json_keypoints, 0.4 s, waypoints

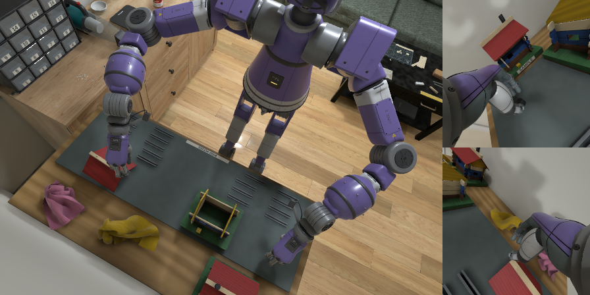R 535 -312 135, 6 3 -100, 93 37 7, 24, tips 15 27 124, 24 67 126, 7 66 125, -10 40 66. L 528 262 45, 7 -2 -100, -96 25 -8, 27, tips 15 -26 124, 24 -68 125, 7 -68 126, -10 -40 66. Base. Camera 739 54 970, -46 -13 -88, -45 89 11
{"right": {"points": [528.0, -316.3, 255.1, 514.5, -320.2, 133.9, 555.4, -304.0, 136.9], "thumb": [15.1, 27.4, 124.2], "index": [24.2, 66.5, 125.9], "middle": [6.9, 66.3, 125.1], "ring": [-9.8, 40.4, 65.5]}, "left": {"points": [519.3, 264.5, 165.1, 505.2, 267.5, 43.7, 550.7, 255.5, 47.3], "thumb": [15.0, -25.7, 124.4], "index": [24.0, -67.6, 125.2], "middle": [6.7, -68.2, 125.6], "ring": [-9.8, -40.2, 66.0]}, "base": [0.0, 0.0, 0.000]}

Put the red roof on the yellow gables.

{"right": {"points": [532.6, -409.1, 211.4, 519.4, -408.7, 90.1, 563.4, -410.4, 93.3], "ring": [-9.8, 40.4, 65.6]}, "left": {"points": [519.5, 264.6, 165.3, 505.3, 267.6, 43.9, 550.8, 255.7, 47.4], "thumb": [15.0, -25.8, 123.9], "index": [24.0, -67.3, 125.2], "middle": [6.7, -68.3, 125.5], "ring": [-9.8, -40.0, 65.5]}}
